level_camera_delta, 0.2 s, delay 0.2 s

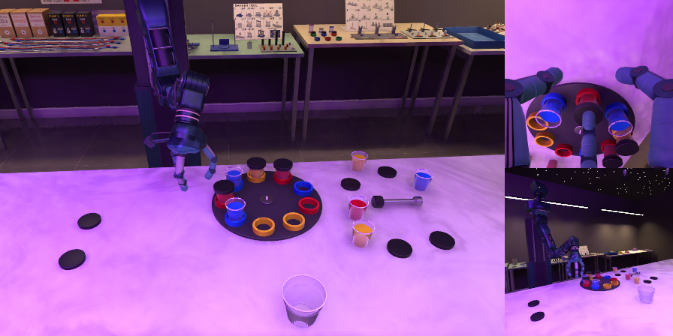R -165 559 827, 0 100 0, 26 0 96, 73, tips 0 -44 153, 39 22 152, -39 22 153. Base. Camera 671, 0 54 84, 100 0 0

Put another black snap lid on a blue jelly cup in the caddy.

R404500481500525500499t500500500i500500500m499501500 B500500500
